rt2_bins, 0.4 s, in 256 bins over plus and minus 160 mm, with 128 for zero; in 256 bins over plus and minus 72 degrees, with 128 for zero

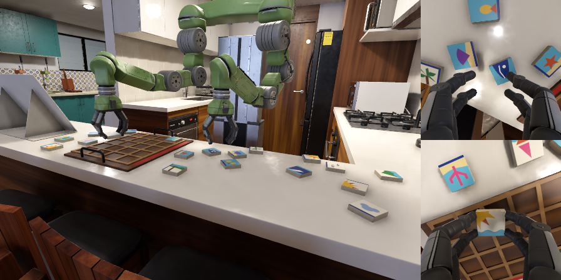R 518 -305 1012, -4 -3 -100, -94 33 3, 47, tips 18 -31 146, 18 32 146, -18 32 146, -18 -31 146. L 387 97 1011, 0 -1 -100, 54 -84 1, 54, tips 18 35 147, 18 -35 147, -18 -34 146, -18 34 147. Base. Camera 1130 413 1225, -87 -41 -26, -43 90 2

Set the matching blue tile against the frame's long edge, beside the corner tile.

0 157 169 127 127 132 157 190 128 128 128 128 128 128 128 128 128 128 128 128 132 177 123 128 128 145 146 128 128 128 128 128 128 128 128 128 128 128 128 128 128 128
